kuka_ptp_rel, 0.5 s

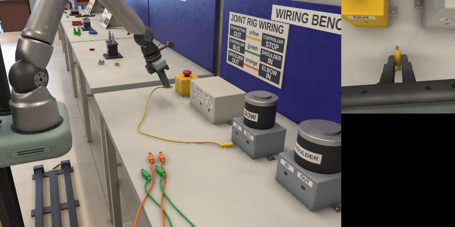R joints -41 27 -25 117 10 17 6, 548 159 80, 40 0 -92, 11 -99 5, 11. Torso joints 530. Base. Camera 129 -1089 524, 30 86 -40, 94 -33 -1

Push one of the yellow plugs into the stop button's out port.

PTP_REL {A1 -8.79, A2 7.59, A3 -3.73, A4 -5.55, A5 2.02, A6 -3.84, A7 11.79}
GRIP(0.0)
